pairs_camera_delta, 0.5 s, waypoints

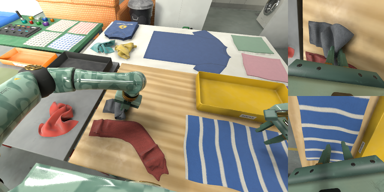R 421 138 430, 0 61 79, -14 -78 61, 33. L -98 63 617, -30 54 78, 94 31 15, 11. Base. Head 10 52. Camera 1405, 0 -62 -79

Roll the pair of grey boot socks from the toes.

R: rotation rx=+0.0 ry=+0.1 rz=-0.1 | L: position x=-24 y=-15 z=-10 rotation rx=-5.3 ry=+25.1 rz=-19.5 grip=-5 | base forward=+0 left=+0 turn_left=+0.0
